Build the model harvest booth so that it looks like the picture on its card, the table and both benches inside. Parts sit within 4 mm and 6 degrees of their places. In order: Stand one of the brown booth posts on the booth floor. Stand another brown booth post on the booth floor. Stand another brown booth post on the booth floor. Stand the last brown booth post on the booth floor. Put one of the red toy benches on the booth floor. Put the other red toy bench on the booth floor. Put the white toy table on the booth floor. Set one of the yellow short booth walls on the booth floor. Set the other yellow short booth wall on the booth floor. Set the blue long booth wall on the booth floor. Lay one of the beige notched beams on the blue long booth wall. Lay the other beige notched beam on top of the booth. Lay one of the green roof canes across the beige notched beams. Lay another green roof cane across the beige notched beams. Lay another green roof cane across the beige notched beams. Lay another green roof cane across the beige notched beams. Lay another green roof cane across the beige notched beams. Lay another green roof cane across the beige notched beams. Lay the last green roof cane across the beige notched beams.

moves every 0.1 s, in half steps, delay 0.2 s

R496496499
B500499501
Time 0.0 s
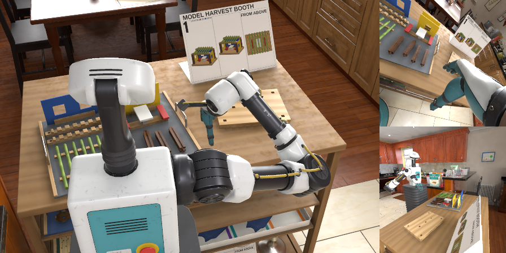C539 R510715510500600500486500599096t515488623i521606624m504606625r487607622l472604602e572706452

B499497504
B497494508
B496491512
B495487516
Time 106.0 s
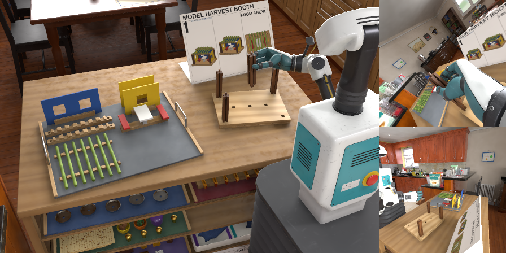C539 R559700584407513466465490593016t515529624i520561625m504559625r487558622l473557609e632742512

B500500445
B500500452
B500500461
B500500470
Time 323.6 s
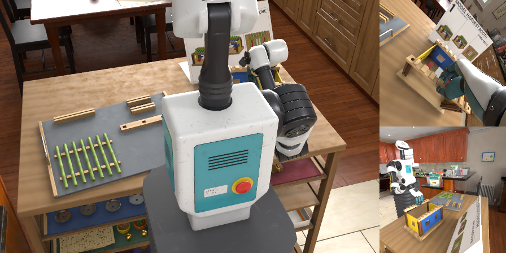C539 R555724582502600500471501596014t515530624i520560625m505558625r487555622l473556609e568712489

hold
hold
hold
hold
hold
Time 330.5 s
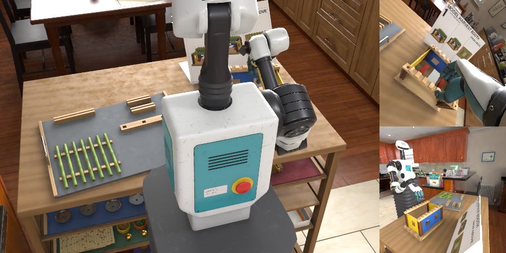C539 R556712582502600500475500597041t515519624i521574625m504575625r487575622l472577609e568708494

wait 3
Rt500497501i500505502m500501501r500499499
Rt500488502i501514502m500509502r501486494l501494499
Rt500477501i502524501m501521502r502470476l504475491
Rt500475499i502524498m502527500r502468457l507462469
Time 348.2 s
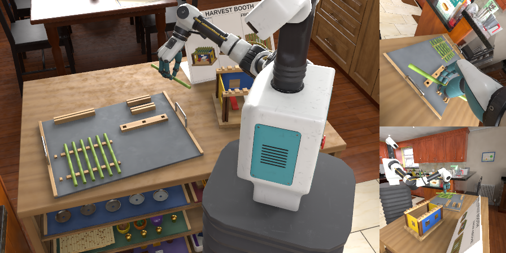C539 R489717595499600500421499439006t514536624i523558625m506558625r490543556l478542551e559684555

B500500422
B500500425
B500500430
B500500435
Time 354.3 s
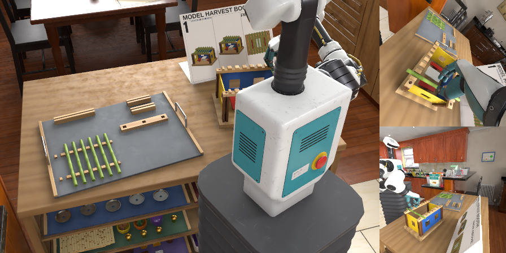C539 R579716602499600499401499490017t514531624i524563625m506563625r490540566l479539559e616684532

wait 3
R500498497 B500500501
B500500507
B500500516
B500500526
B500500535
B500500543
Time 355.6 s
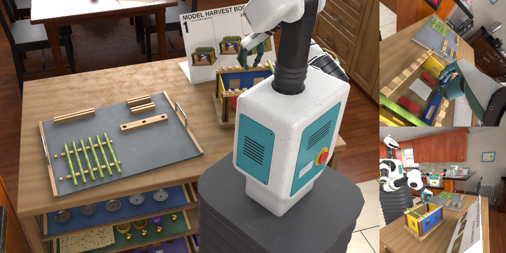C539 R546716605500600499404499471017t514531624i524563625m506563625r490540566l479539559e597684544

B500500574
B500500576
B500500579
B500500581
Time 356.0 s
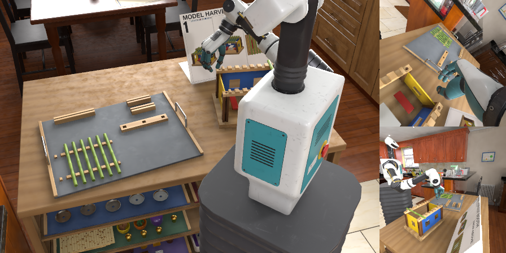C539 R504716600500600499415499448017t514531624i524563625m506563625r490540566l479539559e572684553

B500500580
B500500580
B500500577
B500500574
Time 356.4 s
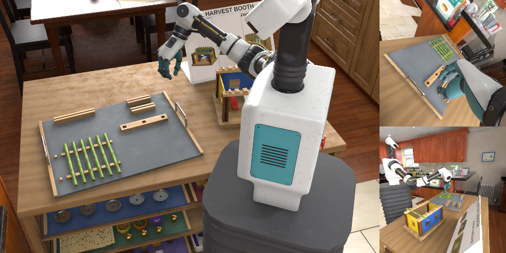C539 R471716588500600499428499431017t514531624i524563625m506563625r490540566l479539559e544684556

B500500569
B500500564
B500500558
B500500551
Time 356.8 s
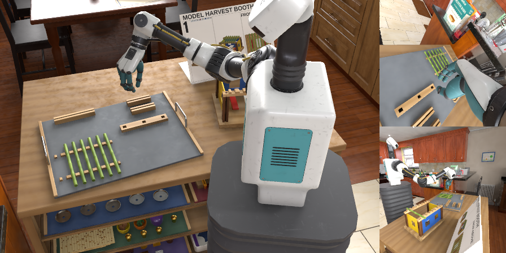C539 R441716568501600499445499417017t514531624i524563625m506563625r490540566l479539559e519684553

B500500543
B500500536
B500500527
B500500518
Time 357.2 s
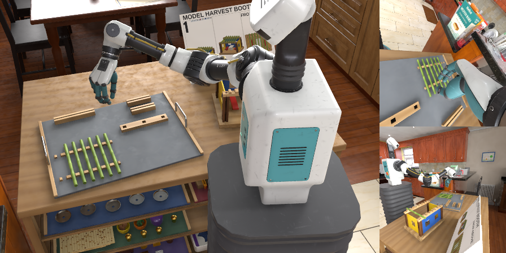C539 R423716551501600499458499409017t514531624i524563625m506563625r490540566l479539559e504684548

B500500509
hold
hold
R499500494500504500500
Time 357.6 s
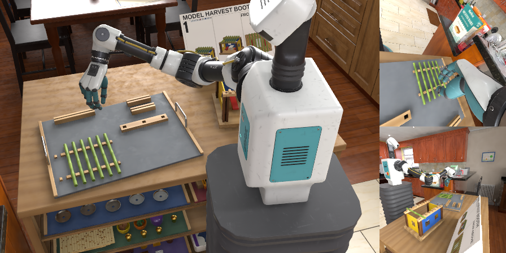C539 R420716548501600499460499408017t514531624i524563625m506563625r490540566l479539559e500684546

R493504489500508500500
R484512482500512500500
R478520477502518501500
R468526469502524501500
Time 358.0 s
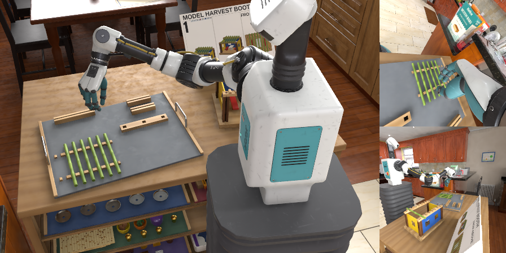C539 R417718546501600499453499412017t514531624i524563625m506563625r490540566l479539559e499685545

R462532464500530500500
R457534461500534500500
R456536459502534501500
R455538457502534501500
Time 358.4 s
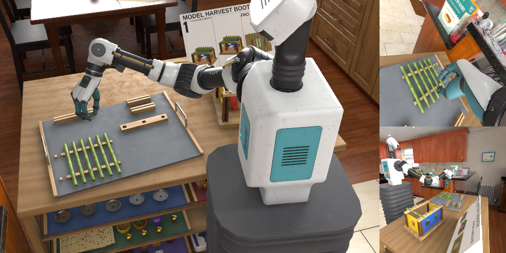C539 R410725540501600498437499422017t514531624i523563625m506563625r490540566l479539559e497692539

R457542458502534501500
R456542459502534501500
R457540461502534501500
R462538464503532502500
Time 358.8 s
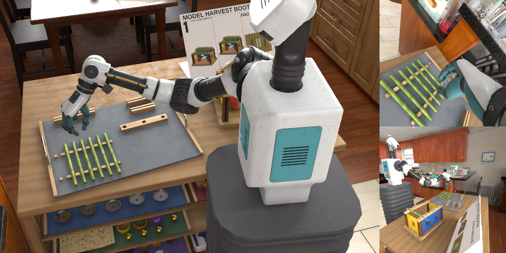C539 R400735531501600499420500441017t514531624i523563625m506563625r490540566l479539559e493699527

R467538468503528502500
R474538474502522501500
R482538481502516501500
R490538490502510501500
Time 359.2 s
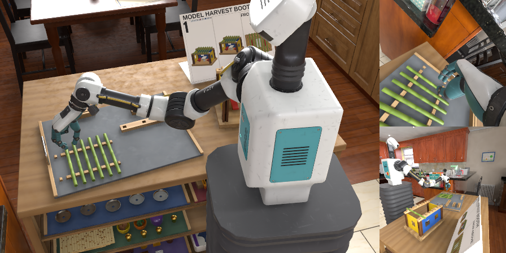C539 R392744525500600499409500458017t514531624i523563625m506563625r490540566l479539559e489703517

R497536495
R500528497500502500500
R502520497
R502514497
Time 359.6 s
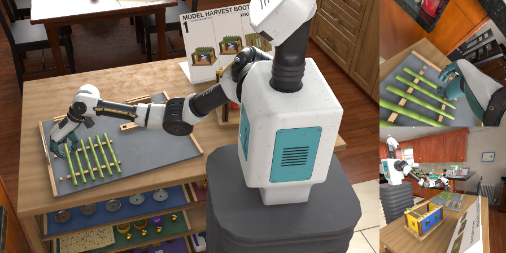C539 R390752524500600499407500463017t514531624i523563625m506563625r490540566l479539559e488704513

R502508497
hold
hold
hold
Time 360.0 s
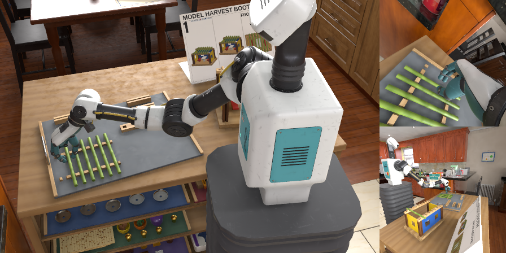C539 R390754523500600500407500463017t514531624i523563625m506563625r490540566l479539559e488705512

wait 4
R500496497
R500500497
R501504498
R502506497502500501500
R502506497
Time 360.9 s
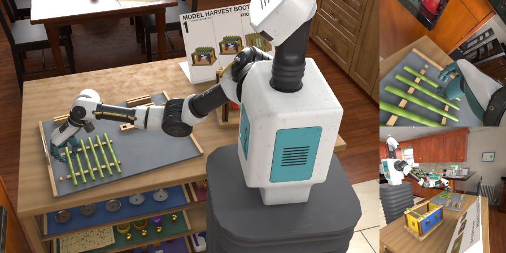C539 R390755523500600500407500463017t514531624i523563625m506563625r490540566l479539559e488704512

R502508497
R502508497
R500506497
R501504498
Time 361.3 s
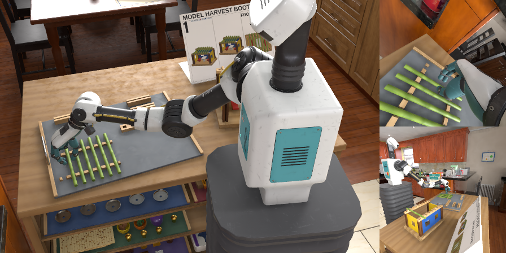C539 R390758523500600500407500463017t514531624i523563625m506563625r490540566l479539559e488705511

R501504498
R503506500
R503506500
R504504498
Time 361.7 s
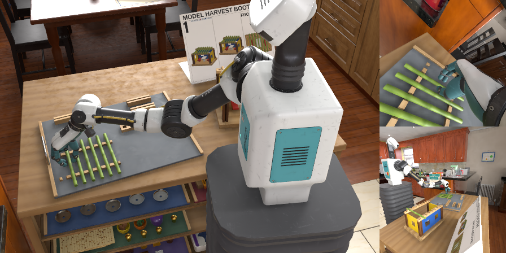C539 R389759523500600500407500463017t514531624i523563625m506563625r490540566l479539559e487704511

R502502497
hold
hold
hold
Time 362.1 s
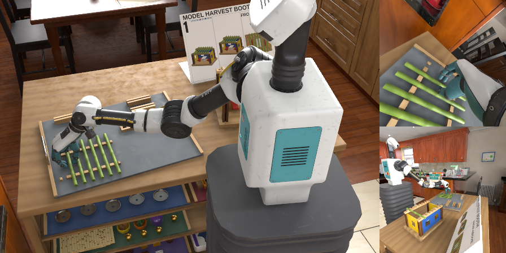C539 R390761523500600500407500463017t514531624i523563625m506563625r490540566l479539559e487705510

R504498498
R504500498t501504500i500496500m500496500
hold
R504498498m500496500
Rt500504500i500496500m500496500
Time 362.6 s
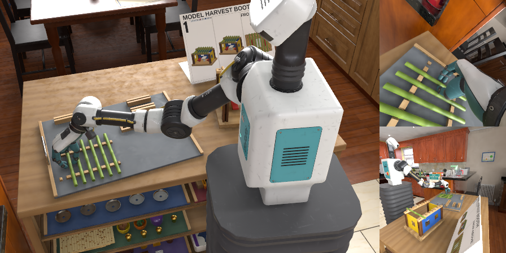C539 R390761523500600500407500463011t515533624i524559625m506560625r490540566l479539559e487705510

Rm500496500
Rt500499500i500496500m500496500
Rt501504499i500500499m500500499
Rt501508497i499498498m500498498r500500498l500500498
Rt501511496m500498498r500500497l501500497
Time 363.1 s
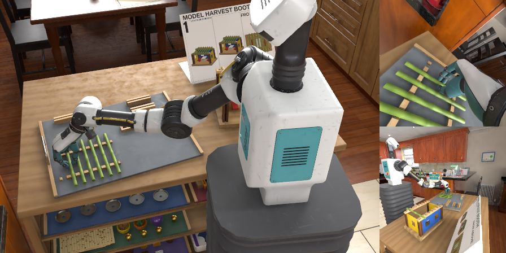C539 R390761523500600500407500463009t515533624i524557626m506557626r490540566l479539559e487705510

Rt501510497i499497499m500497499r500500497
Rt501508498m500496499r500500497l501501497
Ri499496499r500500497
Rm500496498r500500497l500500498
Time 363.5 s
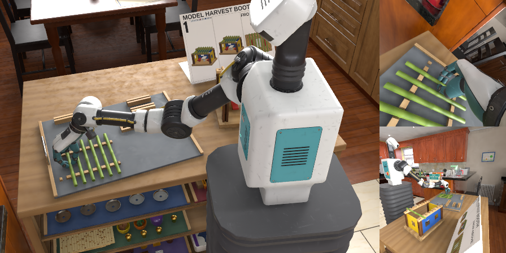C539 R390761523500600500407500463007t515536624i523558625m506558625r490540562l479539556e487705510

Rr500500497l500500498
hold
Rr500501497l500501498
R503496500
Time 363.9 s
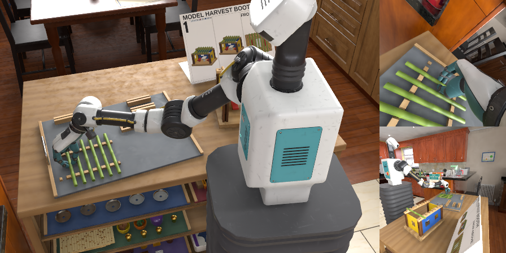C539 R390761523500600500407500463007t515536624i523558625m506558625r490540559l479540553e487705510

R504494498
R502490497i500496499r499501499l500501499
R501486498
R503480500
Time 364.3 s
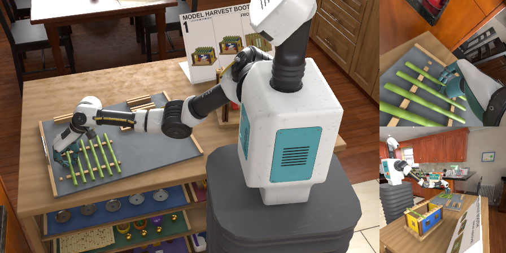C539 R390761523500600500407500463007t515536624i523558625m507558625r490541557l479541552e488705511

R504474501r500502499
R506464502500498500500
R509456505
R515448510500494500500
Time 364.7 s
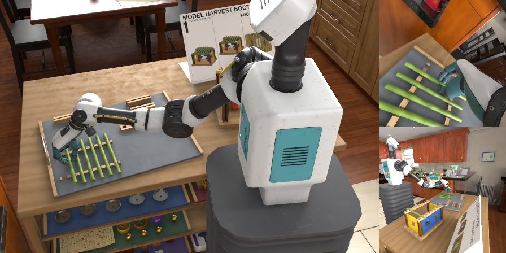C539 R390755524500600500407500462007t515536624i524557625m507558625r490543556l478542551e489705512

R523444513500488500500
R528440520500482500500
R534440525500478500500
R539442528500474500500
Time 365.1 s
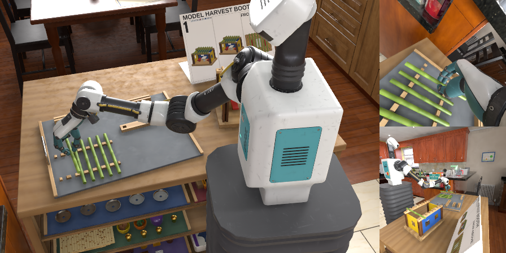C539 R394745527499600501411500455007t515536624i524557625m507558625r490543556l478541551e492704519

R542444531498470499500
R542446531498466499500
R543448532498464499500
R543448532500466500500
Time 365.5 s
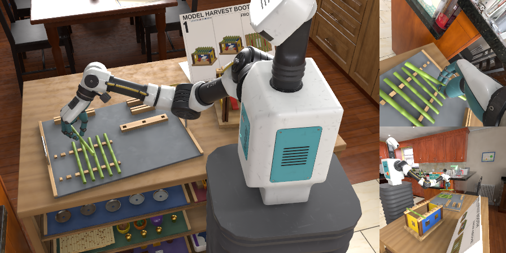C539 R403734534499600501422500437007t515536624i524557625m507558625r490543556l478541551e496699531

R543448529500466500500
R542452528498466499500
R539456528498468499500
R534460525500472500500
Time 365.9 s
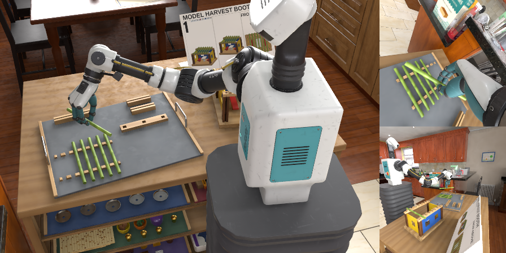C539 R411724540499600500441500419007t515536624i524557625m507558625r490543556l478541551e499691540

R528466520500478500500
R520476513498486499500
R514484508498492499500
R507490501500496500500
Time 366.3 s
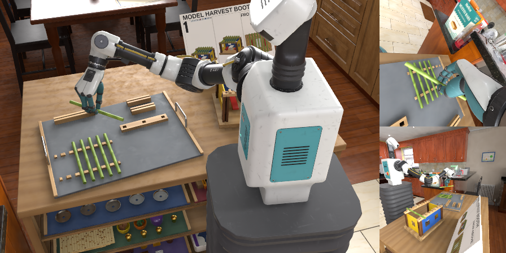C539 R417717545499600500455500411007t515536624i524557625m507558625r490543556l478541551e499686545

R504494498
hold
hold
hold
B500500496
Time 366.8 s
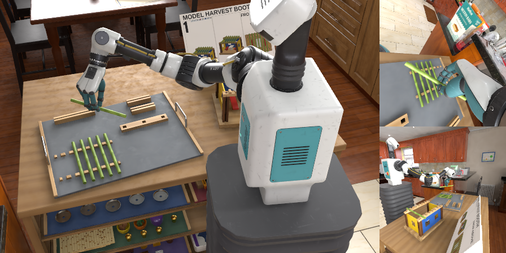C539 R418717546499600500457499410007t515536624i524557625m507558625r490543556l478541551e500685545

B500500487
B500500477
B500500468
B500500459
B500500451
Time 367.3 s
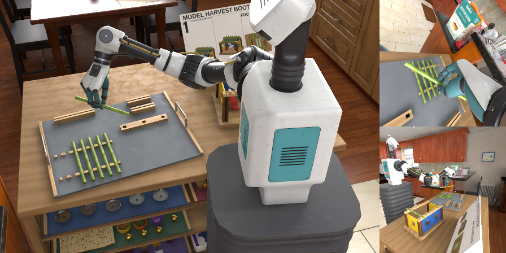C539 R423717552499600500452500412007t515536624i524557625m507558625r490543556l478541551e506685548

B500500444
B500500437
B500500431
B500500427
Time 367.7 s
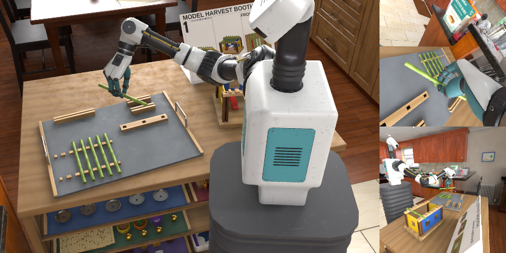C539 R442717570499600500439499421007t515536624i524557625m507558625r490543556l478541551e525685553

B500500424
B500500421
B500500420
B500500420
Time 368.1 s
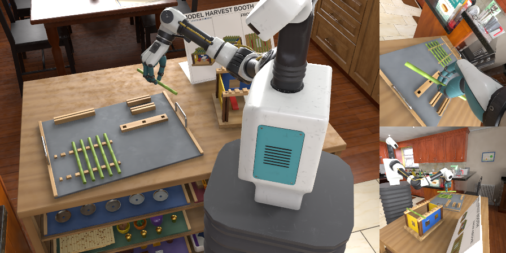C539 R474717590499600500423499437007t515536624i524557625m507558625r490543556l478541551e552685555

B500500421
B500500424
B500500429
B500500432
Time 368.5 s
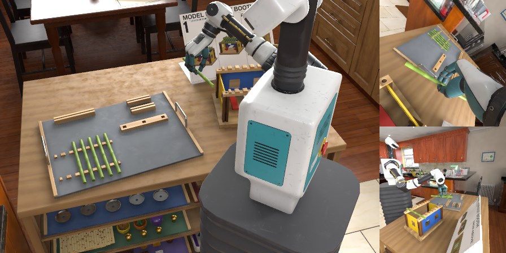C539 R517717603499600500408499460006t515536624i524557625m507558624r490543556l478541551e579685550

R500496497 B500500437
B500500443
B500500451
B500500460
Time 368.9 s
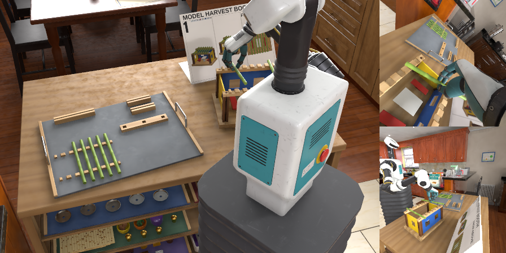C539 R546717606499600500403499476006t515536624i524557625m507558624r490543556l478541551e600685541

B500500469
B500500478
B500500487
hold
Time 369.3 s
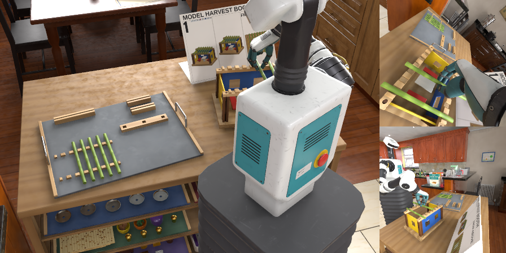C539 R567717604499600501401499488006t515536624i524557625m507558624r490543556l478541551e610685535

hold
hold
hold
hold
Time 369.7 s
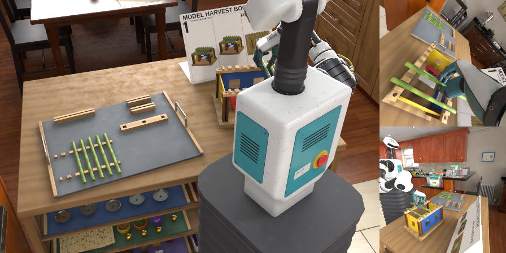C539 R568717604499600501401499489006t515536624i524557625m507558624r490543556l478541551e611685535

hold
R502500497
R504502495
R505504494500502500500
R507504495
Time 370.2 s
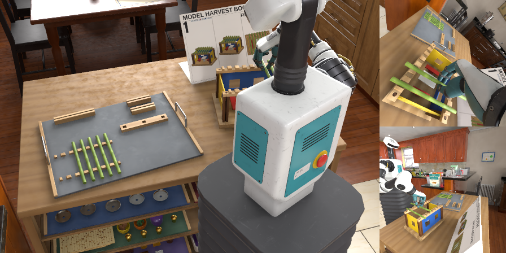C539 R568718604499600500401499489006t515536624i524557625m507558624r490543556l478541551e611685534

R507506495
R504506495500502500500
R504506495
R504506495
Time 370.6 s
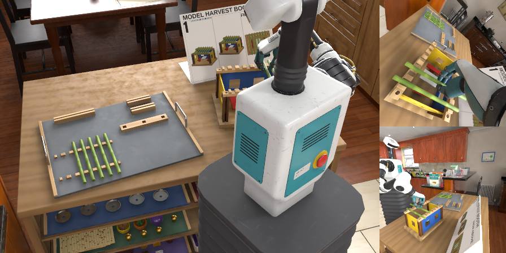C539 R569720604499600500400499490006t515536624i524557625m507558624r490543556l478541551e613686533

R504508495
R504508495500502500500
R504506495
R501504496
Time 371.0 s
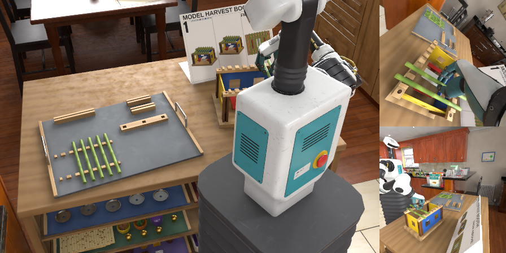C539 R571722603499600500400499491006t515536624i524557625m507558624r490543556l478541551e614686533

R498504496
R498506496
R498506496
R498506496
